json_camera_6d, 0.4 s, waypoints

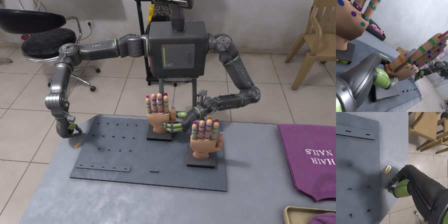R -435 101 1052, 37 26 89, -55 84 -1, 0, tips 15 39 124, 17 51 125, 7 45 63, -10 43 56, -22 42 51. L -6 44 986, -98 4 21, 11 -74 66, 22, tips 16 -29 124, 25 -66 125, 7 -66 125, -10 -42 56, -22 -41 51. Base. Camera 871, -4 -66 -75
{"right": {"position": [-0.435, 0.101, 1.052], "rotation": [0.749, 0.485, -0.451, -0.549, 0.836, -0.012], "gripper": 0.000, "thumb": [0.015, 0.039, 0.124], "index": [0.017, 0.051, 0.125], "middle": [0.007, 0.045, 0.063], "ring": [-0.010, 0.043, 0.056], "little": [-0.022, 0.042, 0.051]}, "left": {"position": [-0.006, 0.044, 0.986], "rotation": [-0.185, -0.670, -0.719, 0.109, -0.741, 0.662], "gripper": 0.022, "thumb": [0.016, -0.029, 0.124], "index": [0.025, -0.066, 0.125], "middle": [0.007, -0.066, 0.125], "ring": [-0.010, -0.042, 0.056], "little": [-0.022, -0.041, 0.051]}, "base": [0.000, 0.000, 0.000]}

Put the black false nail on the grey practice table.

{"right": {"position": [-0.434, 0.103, 1.053], "rotation": [0.749, 0.485, -0.451, -0.548, 0.836, -0.012], "gripper": 0.000, "thumb": [0.015, 0.038, 0.124], "index": [0.017, 0.052, 0.125], "middle": [0.007, 0.044, 0.063], "ring": [-0.010, 0.043, 0.056], "little": [-0.021, 0.042, 0.051]}, "left": {"position": [-0.008, 0.045, 0.989], "rotation": [-0.187, -0.668, -0.720, 0.111, -0.743, 0.660], "gripper": 0.007, "thumb": [0.016, -0.057, 0.113], "index": [0.022, -0.049, 0.119], "middle": [0.006, -0.050, 0.119], "ring": [-0.010, -0.042, 0.056], "little": [-0.022, -0.041, 0.051]}, "base": [0.000, 0.000, 0.000]}
